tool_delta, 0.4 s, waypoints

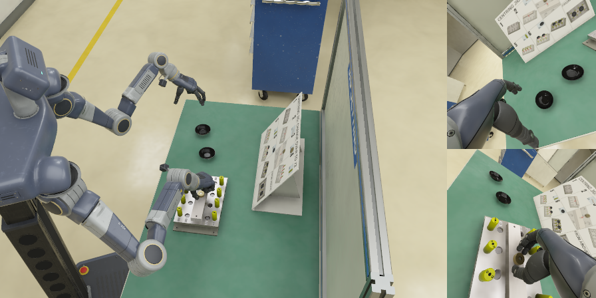R -110 1328 1039, 0 100 0, 60 0 80, 30, tips 15 24 124, 23 70 125, 6 69 125, -10 40 66, -21 39 60. L -171 1243 1476, 0 100 0, -100 0 3, 96, tips 15 12 123, 23 -106 124, 6 -106 125, -10 -40 66, -21 -39 60. Base. Camera 1394, -1 72 69, 100 2 0

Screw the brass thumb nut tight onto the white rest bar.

R500500500500500500492t500505500i500496500m500496500r500500500l500500500 L499500500500500500500t500500500i499500500m500500500r500500500l500500501 B500500500
